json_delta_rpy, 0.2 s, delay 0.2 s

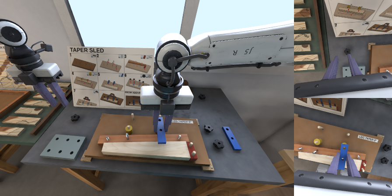R 374 -37 101, 0 0 -100, 5 -100 0, 25. L 469 379 113, 0 0 -100, 5 -100 0, 35. Base. Camera 153 3 441, 74 3 -67, 3 -100 0

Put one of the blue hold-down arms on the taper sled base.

{"right": {"position": {"x": -0.9, "y": 0.2, "z": -6.8}, "rotation": {"roll": -0.2, "pitch": 0.0, "yaw": 0.3}, "grip": 0.00}}
